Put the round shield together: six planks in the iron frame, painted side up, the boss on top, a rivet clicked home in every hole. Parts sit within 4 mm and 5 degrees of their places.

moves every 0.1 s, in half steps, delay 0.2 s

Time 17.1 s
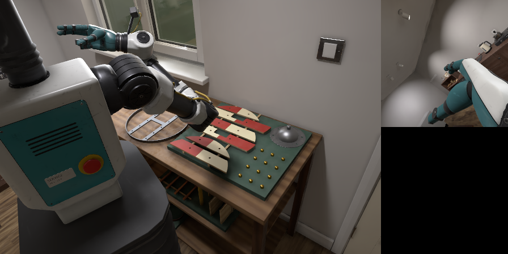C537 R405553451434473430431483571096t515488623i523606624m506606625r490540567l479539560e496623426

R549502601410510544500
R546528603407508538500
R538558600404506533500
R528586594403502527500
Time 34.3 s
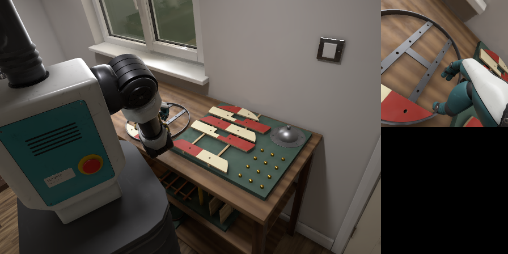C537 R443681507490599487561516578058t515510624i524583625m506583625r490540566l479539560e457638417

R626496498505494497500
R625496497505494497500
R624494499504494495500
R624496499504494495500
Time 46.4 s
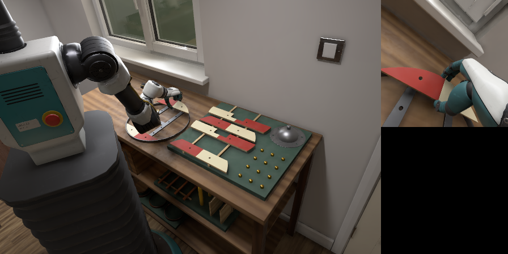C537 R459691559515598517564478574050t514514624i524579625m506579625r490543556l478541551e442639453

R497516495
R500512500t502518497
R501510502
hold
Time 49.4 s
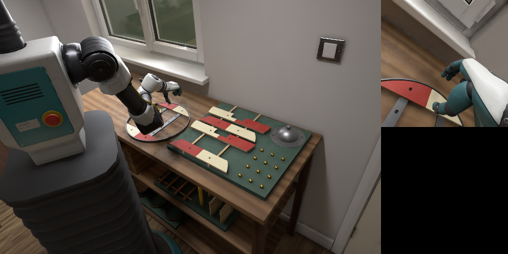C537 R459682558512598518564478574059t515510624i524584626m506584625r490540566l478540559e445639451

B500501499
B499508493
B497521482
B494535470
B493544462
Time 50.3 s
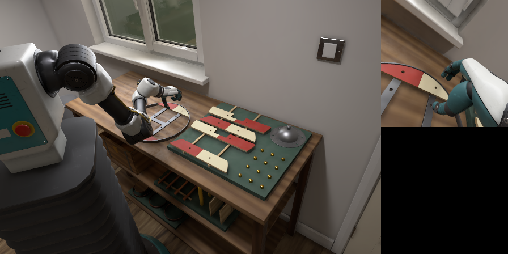C537 R458680541514598517572478566059t515510624i524584626m506584625r490540566l478540559e433639436

hold
hold
hold
hold
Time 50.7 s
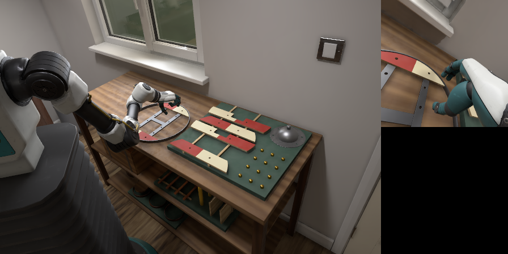C537 R457680531516598516576478561059t515510624i524584626m506584625r490540566l478540559e426639428

hold
hold
hold
hold
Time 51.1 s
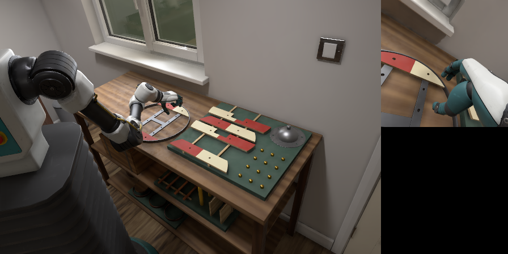C537 R459681532515598515576479561059t515510624i524584626m506584625r490540566l478540559e427639428

hold
hold
hold
R513496491498498501500
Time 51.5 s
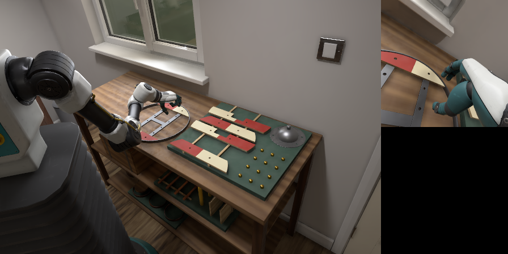C537 R459681531515598515576479561059t515510624i524584626m506584625r490540566l478540559e426639428

R533496480
R562496467497496504500
R579496458496494505500
R595496449494492506500
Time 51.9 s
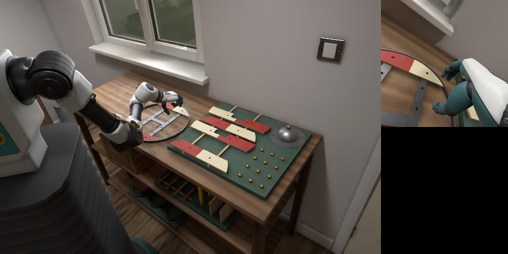C537 R461681530515598515576479562059t515510624i524584626m506584625r490540566l478540559e429639427

R602496445492492506500
R608494443492492506500
R609494444492492506500
R610494443492492506500
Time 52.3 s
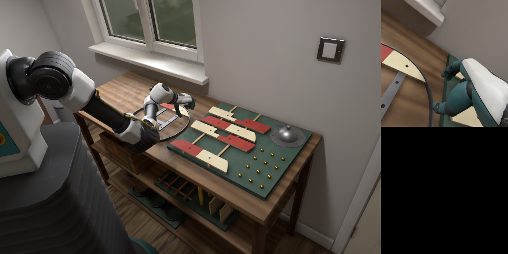C537 R479681521510599512573485566059t515510624i524584626m506584625r490540566l478540559e447633418

R609496444492492506500
R608498443492492506500
R608502443492492506500
R602504448494492506500
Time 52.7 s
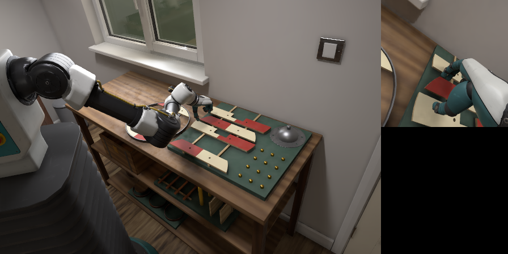C537 R500681510505600507570491571059t515510624i524584626m506584625r490540566l478540559e466620411

R591506454493492504500
R571508462495494503500
R551508473496496502500
R526504484
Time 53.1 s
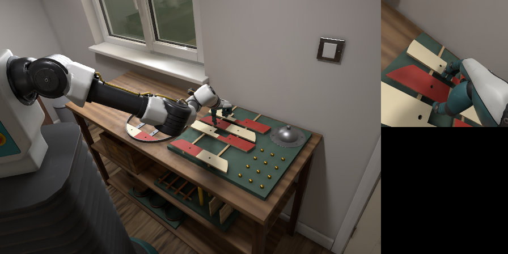C537 R520683500501600502566498575059t515510624i524584626m506584625r490540566l478540559e475608409

hold
hold
hold
hold
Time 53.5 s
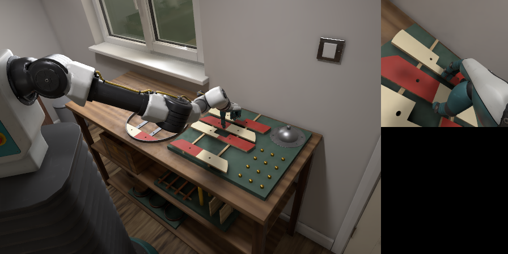C537 R527684496500600501565500576059t515510624i524584626m506584625r490540566l478540559e475607410

hold
hold
R496496500
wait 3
R496504497497502499500
R496514497
R496522497
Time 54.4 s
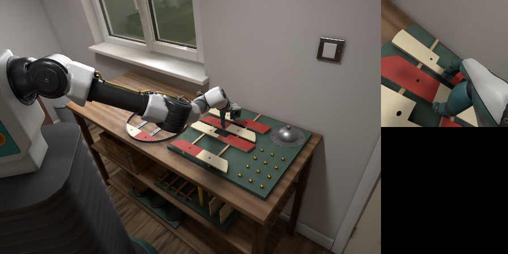C537 R527684497500600501565500576059t515510624i524584626m506584625r490540566l478540559e475607410

R496524497
R496518500
R496512500
R497504499
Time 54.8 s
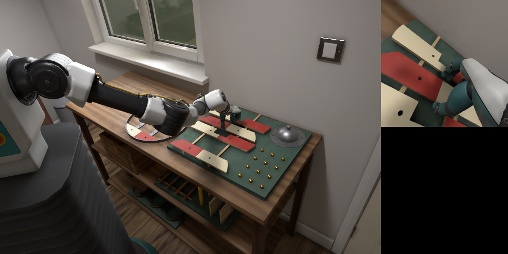C537 R527688496500600499565500576059t515510624i524584626m506584625r490540566l478540559e472611412

hold
hold
Rt500505500i500496500m500495500
hold
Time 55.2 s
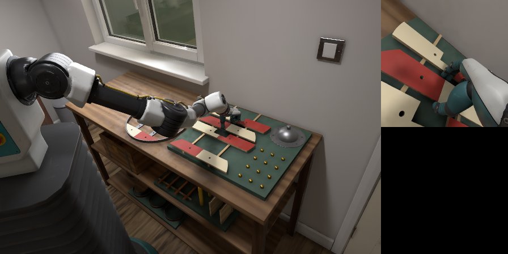C537 R527691496500600500565500576059t515510624i524584626m506583625r490540566l478540559e471613413

Rt500505500i500495500m500495500
Rt500499500i500495500m500500499
Rt500502500i500499500m500499500
Rt501510499i500497499m500495499r500501499l501500499
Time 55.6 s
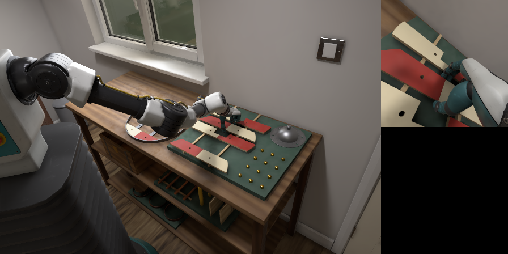C537 R527691496500600500565500576053t515512624i524580626m506580625r490540566l478540559e470613413

Rt501518498i499494499m500492499r500500497l501500497
Rt501519497i499492499m500492498
Ri499491499m500490498r500500497l500500498
Rr500500497l500500498
R496492500r500500497l500501498
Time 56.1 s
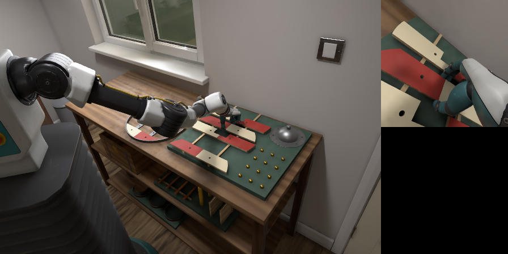C537 R527691496500600499565500576051t515514624i524579625m507579625r490540564l479540557e470613413

R497486499t501518498m499490498r500500497l501501498
R497476499
R496468497r500501497l500501498
R488462504502498499500
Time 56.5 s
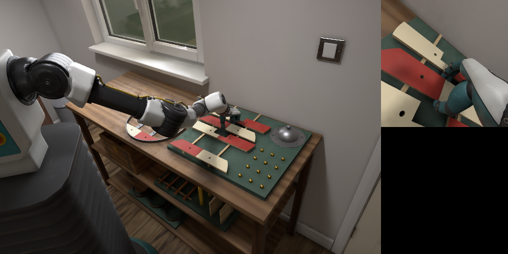C537 R527690496500600499565500576050t515514624i523579625m507579625r490540560l479540554e471613413

R474460511
R455462526502500499500r499501499l500501498
R437466538504500498500
R423474550505500497500
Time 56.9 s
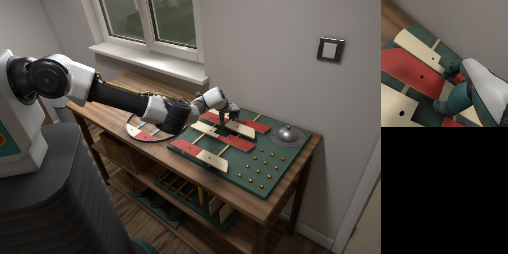C537 R525685497501600500565499576050t515514624i523579625m506579625r490541557l479541552e475608410

R410482557504500495500t500518497r500502499
R402490563504500495500
R401494564504500495500
R401496564504500495500
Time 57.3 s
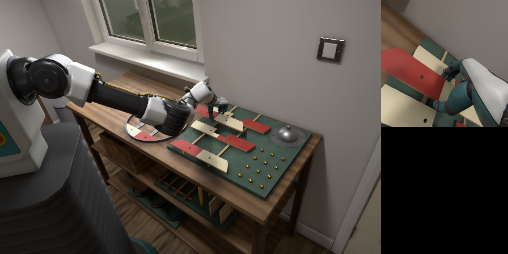C537 R512680506502600503565496576050t515514624i523579625m506579625r490542556l478542551e472611410

R402496563504500495500
R402496563507500496500
R404498562507500496500
R402498563506500494500
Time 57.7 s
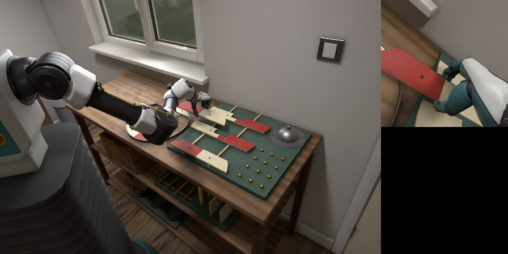C537 R493679519505600506565492575050t515514624i523579625m506579625r490543556l478542550e459624418

R402498563504500495500
R402502563504500495500
R401510562504500495500
R407520559506500494500
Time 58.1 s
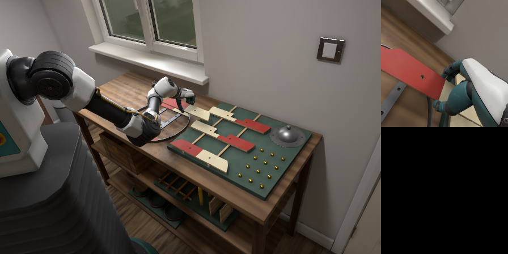C537 R477680529508599509565488575050t515514624i523579625m506579625r490543556l478542550e442633428

R414530555
R427538546505498497500
R442544536
R463538520504500498500
